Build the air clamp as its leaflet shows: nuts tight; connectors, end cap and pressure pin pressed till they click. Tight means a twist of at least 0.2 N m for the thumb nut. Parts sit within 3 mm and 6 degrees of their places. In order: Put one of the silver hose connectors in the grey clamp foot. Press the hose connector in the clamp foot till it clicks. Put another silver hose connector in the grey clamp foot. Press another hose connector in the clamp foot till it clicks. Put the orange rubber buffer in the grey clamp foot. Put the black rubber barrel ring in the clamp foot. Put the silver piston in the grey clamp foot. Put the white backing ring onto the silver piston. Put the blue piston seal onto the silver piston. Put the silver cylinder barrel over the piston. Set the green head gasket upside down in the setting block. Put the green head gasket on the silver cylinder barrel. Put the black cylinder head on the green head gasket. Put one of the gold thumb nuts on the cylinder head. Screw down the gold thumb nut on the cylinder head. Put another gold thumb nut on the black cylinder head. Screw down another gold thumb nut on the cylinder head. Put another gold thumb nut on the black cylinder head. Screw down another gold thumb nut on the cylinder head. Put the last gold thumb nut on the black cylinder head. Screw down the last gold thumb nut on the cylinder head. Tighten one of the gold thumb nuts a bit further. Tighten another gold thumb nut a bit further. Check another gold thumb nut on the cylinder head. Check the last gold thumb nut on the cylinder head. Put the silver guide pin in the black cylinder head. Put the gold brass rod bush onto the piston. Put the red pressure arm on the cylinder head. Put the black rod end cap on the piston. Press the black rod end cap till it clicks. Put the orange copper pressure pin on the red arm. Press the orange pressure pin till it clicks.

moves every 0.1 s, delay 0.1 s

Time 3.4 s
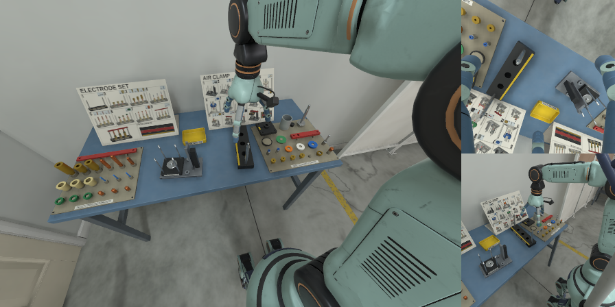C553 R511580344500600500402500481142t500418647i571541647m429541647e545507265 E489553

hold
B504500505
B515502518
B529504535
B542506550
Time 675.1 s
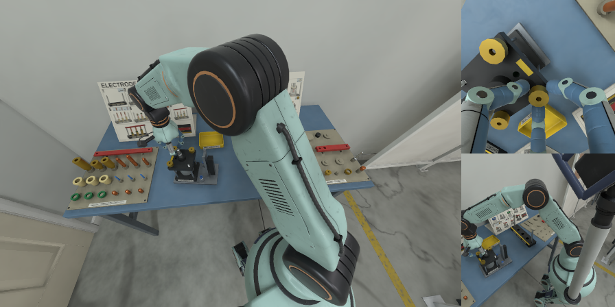C554 R440628346500600500468500595025t500480647i517510647m482511646e502529296 E476554

Rt500505500i499500499m504497500
Rt500503498i494497497m504498498
Rt500509495i486492492m512493493
Rt500511494i483490491m515492491
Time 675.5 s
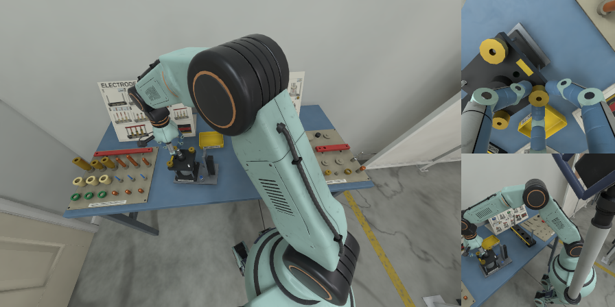C554 R440628346500600500468500595020t500483646i516509647m484509646e502529297 E476554

Ri484491492
Ri485491492m514493493
hold
R500500500500509500500
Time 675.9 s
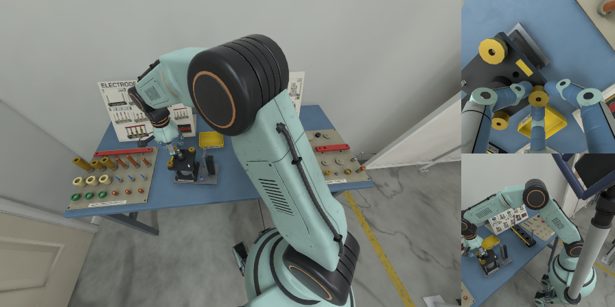C554 R440628346500600500468500595019t500483646i515509647m484509646e502529296 E476554

R501500499500522500500
R501499499500536500500
R500499500500546500500
R500499500500552500500t500511495i482491490m514489492
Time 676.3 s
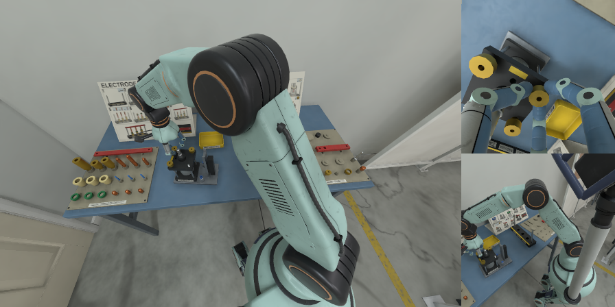C554 R441628346500600500517500599019t500484646i516508647m485510646e502529296 E476554

R500499500500553500500t500513493i480491488m516488490
R500499500500546500500t500515493i478490487m517487489
R501499500500535500500
R501499500500521500500m518488489
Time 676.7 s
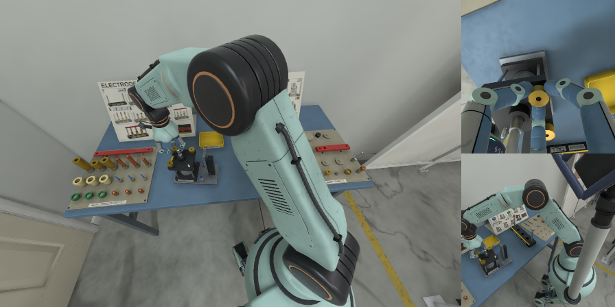C554 R440628346500600500571500570018t500484646i516508646m485509646e502529297 E476554

R501499500500509500500t500515492
hold
hold
hold
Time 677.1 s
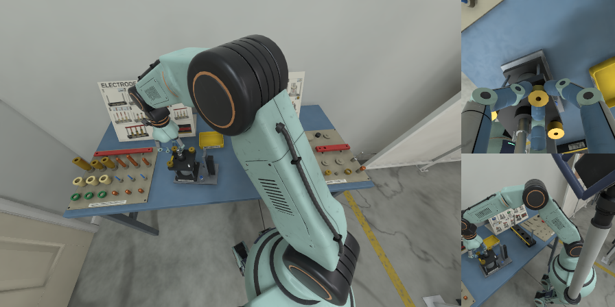C554 R441628346500600500580500560018t500483646i516508646m485509646e502529297 E476554

hold
Rt500509496i487494494m510494495
R501499499t500501500i499499500m501499500
Rt500498500i502501500m498501500
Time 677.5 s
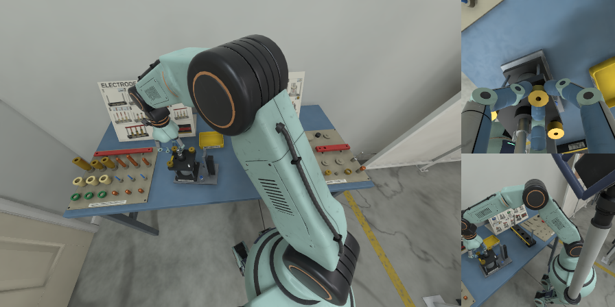C554 R441628346500600500580500560019t500483646i516508647m485509646e502529297 E476554

Rt500496500i503502500m497502500
Rt500493499i505504499m494503499
Rt500493500i505505499m495503500
Rt500496500i503503499
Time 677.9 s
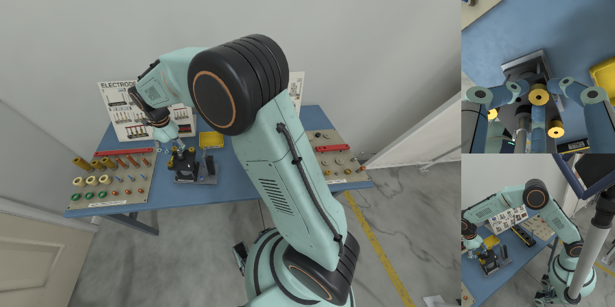C554 R441628346500600500580500560030t500477646i520511647m481512646e502529297 E476554

Ri501501500m498501501
R499500500500489500500
R499500500500467500500
R500501500500452500500
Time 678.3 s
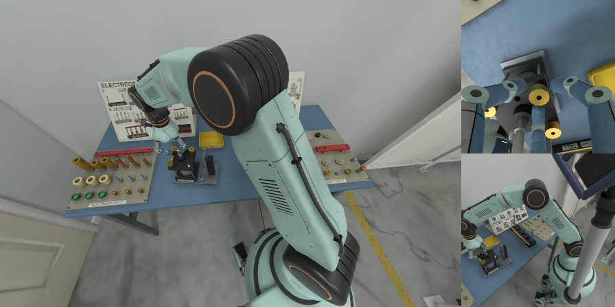C554 R440628346500600500571500570035t500474646i522513646m478513647e502529297 E476554

R500501500500446500500
R500500500500445500500
R500500500500445500500
R500500500500455500500
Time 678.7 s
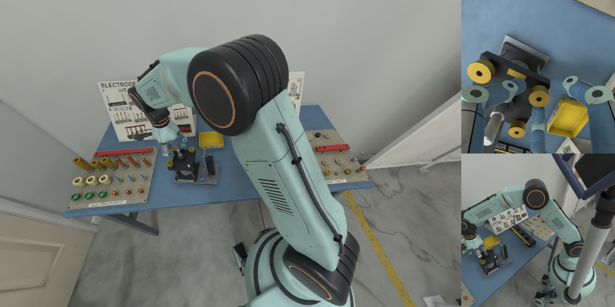C554 R440628346500600500498500600035t500474646i522513646m478513647e502529296 E476554

R500500500500477500500
hold
hold
hold
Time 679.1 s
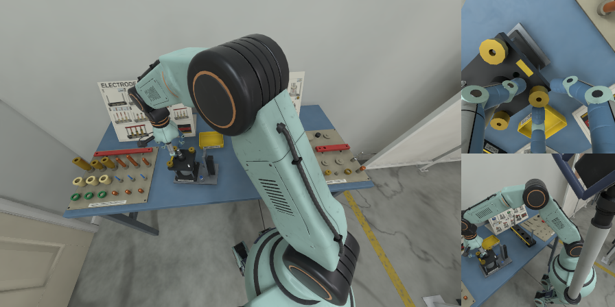C554 R440628346500600500468500595035t500474646i522513646m478513647e502529296 E476554

hold
Rt500504500i496498500m504497500
hold
Rt500504500i496498500m505497500
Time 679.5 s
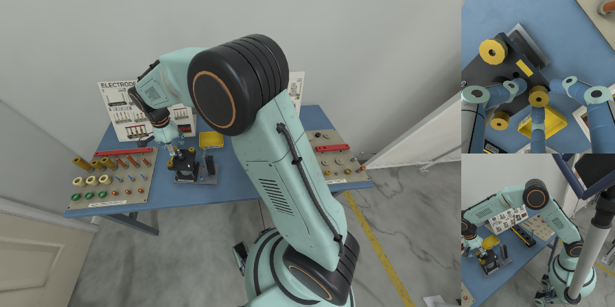C554 R440628346500600500468500595031t500476646i521512646m479512647e502529296 E476554

Rt500504500i496498500m505497500
Rt500504500i496498500m505497500
Rt500504500i496498500m500500499
R500500500t500504500i501500500m500500499
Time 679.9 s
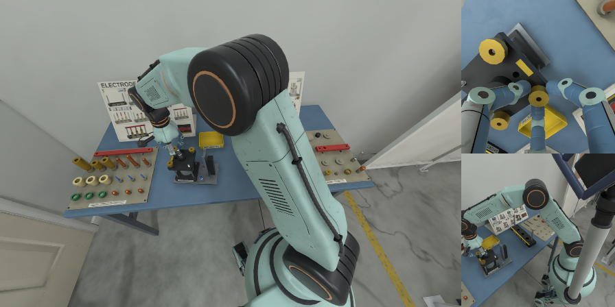C554 R440628346500600500468500595023t500481646i517510647m483510648e502529296 E476554

Rt500502500i497498499m506497498
Rt500506497i490494495m513493495
Rt500510494i484491491m518490491
hold
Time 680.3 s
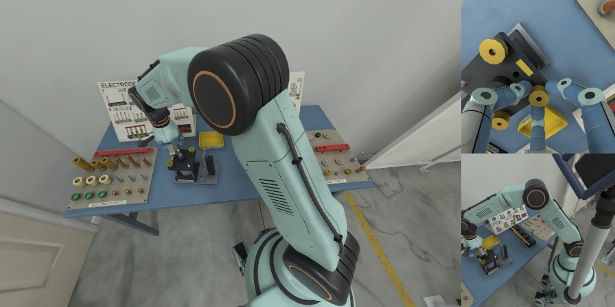C554 R440628346500600500468500595020t500483646i516509647m484509647e502529296 E476554

Rt500510495
R500499500500505500500
R500499500500518500500
R500500500500531500500
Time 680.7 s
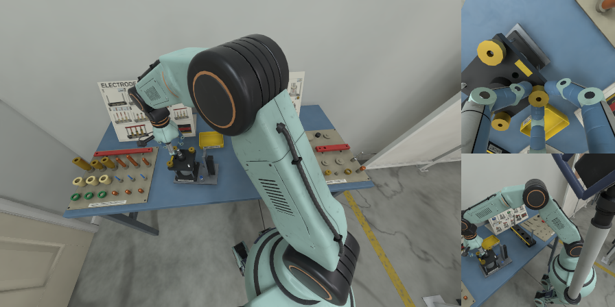C554 R440628346500600500475500597019t500483646i516508646m484509647e502529296 E476554

R500500499500543500500
R500499499500550500500t500512494i482493491m517489490
R500499499500553500500t500513493i480492489m519488488
R500499499500549500500t500514493i478492488m520487488
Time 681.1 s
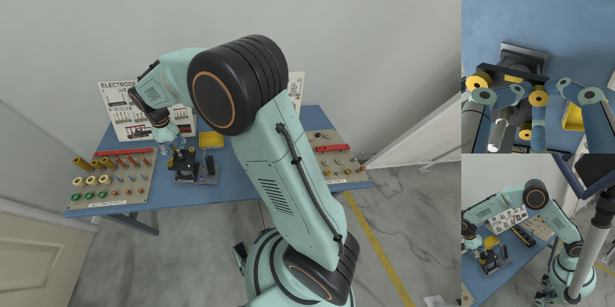C554 R440628346500600500540500592019t500483646i516508646m485509647e502529296 E476554

R501499499500538500500
R501499499500526500500
R501499499500513500500m519487488
hold
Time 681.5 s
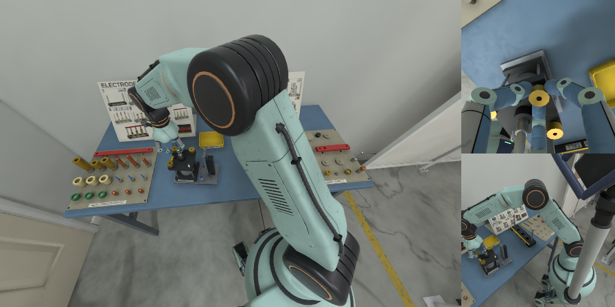C554 R441628346501600500580500561018t500483645i516508646m486509646e502529296 E476554

hold
hold
hold
Rt500511495i483494492m514489492
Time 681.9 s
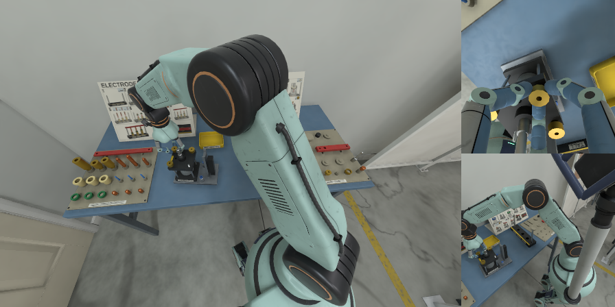C554 R441628346500600500580500560018t500483645i516508646m486509646e502529296 E476554

R500499499t500504499i494498498m505496498
R500499500t500499500i501500500m499501500
Rt500497500i502501500m498502500
Rt500495499i504502499m496502499
